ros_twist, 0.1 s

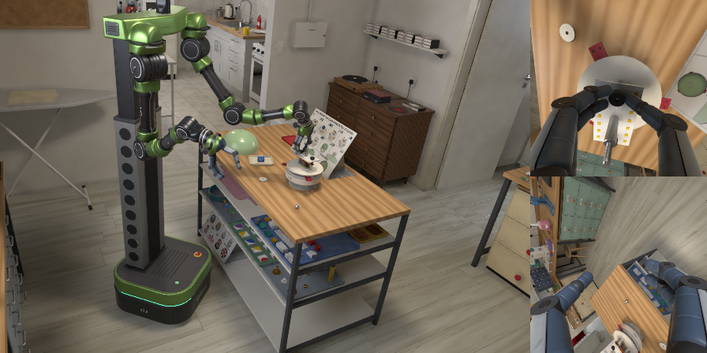R 505 -361 327, 62 -12 -78, -78 -1 -62, 72, tips 0 -45 145, 12 44 147, -12 44 147. L 668 291 183, -6 -7 -100, 56 82 -9, 19, tips 0 17 144, 12 -17 146, -12 -21 146. Base. Camera 1010 -1755 1093, -22 86 -47, 95 29 9

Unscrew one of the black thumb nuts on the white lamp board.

right_twist: {linear: {x: 0.000, y: 0.000, z: 0.000}, angular: {x: 0.00, y: 0.00, z: 0.00}}
right_gripper: {position: 0.073}
right_thumb: {thumb_x: 0.000, thumb_y: 0.000, thumb_z: 0.000}
right_index: {index_x: 0.000, index_y: 0.000, index_z: 0.000}
right_middle: {middle_x: 0.000, middle_y: 0.000, middle_z: 0.000}
left_twist: {linear: {x: 0.002, y: -0.004, z: 0.005}, angular: {x: 0.00, y: -0.01, z: -1.24}}
left_gripper: {position: 0.018}
left_thumb: {thumb_x: 0.000, thumb_y: 0.000, thumb_z: 0.000}
left_index: {index_x: 0.000, index_y: 0.000, index_z: 0.000}
left_middle: {middle_x: 0.000, middle_y: 0.000, middle_z: 0.000}
cmd_vel: {linear: {x: 0.000, y: 0.000}, angular: {z: 0.00}}
